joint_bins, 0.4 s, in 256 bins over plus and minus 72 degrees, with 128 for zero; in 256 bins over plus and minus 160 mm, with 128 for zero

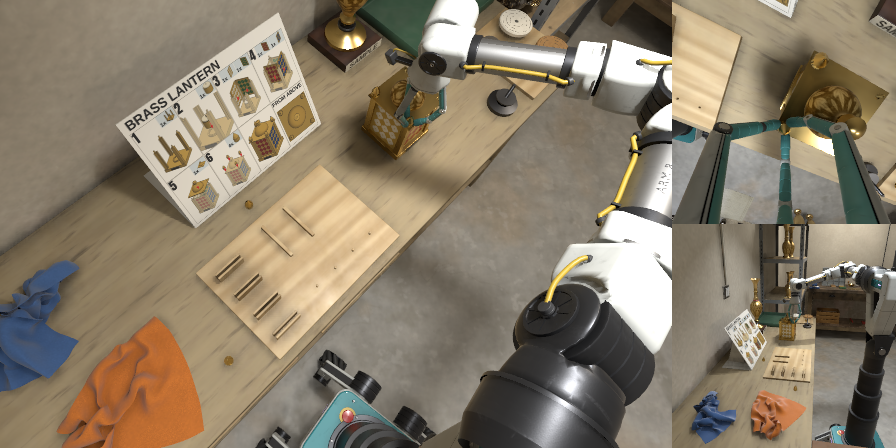R joints 25 93 -41 105 88 -72 116, 400 -611 941, 1 0 -100, -21 -98 0, 12, tips 0 -12 198, 12 4 199, -10 9 199. Torso joints 442. Base. Camera 231 21 1808, 16 -34 -93, -80 -60 9

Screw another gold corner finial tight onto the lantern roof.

128 128 128 128 127 128 117 9 128 111 135 158 134 142 107 151 142 128 128 128 128
